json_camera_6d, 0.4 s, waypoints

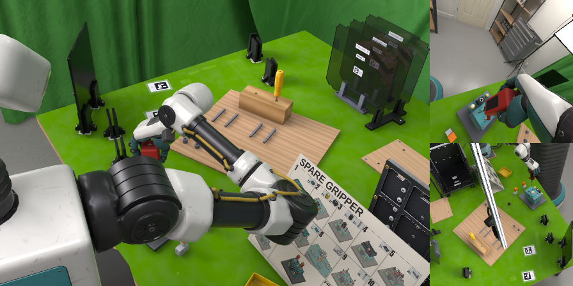R -160 42 1159, -4 76 65, -95 -23 20, 35, tips 2 22 122, 21 69 125, 5 76 127, -13 64 122, -28 67 109. Base. Camera 1088, 3 -75 -66
{"arm": {"position": [-0.160, 0.042, 1.159], "rotation": [-0.302, 0.610, -0.733, -0.952, -0.229, 0.203], "gripper": 0.035, "thumb": [0.002, 0.022, 0.122], "index": [0.021, 0.069, 0.125], "middle": [0.005, 0.076, 0.127], "ring": [-0.013, 0.064, 0.122], "little": [-0.028, 0.067, 0.109]}, "base": [0.000, 0.000, 0.000]}

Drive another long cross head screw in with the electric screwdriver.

{"arm": {"position": [-0.184, 0.026, 1.177], "rotation": [-0.301, 0.611, -0.732, -0.952, -0.229, 0.201], "gripper": 0.021, "thumb": [0.008, 0.035, 0.121], "index": [0.021, 0.062, 0.123], "middle": [0.005, 0.066, 0.124], "ring": [-0.012, 0.065, 0.122], "little": [-0.028, 0.066, 0.109]}, "base": [0.000, 0.000, 0.000]}
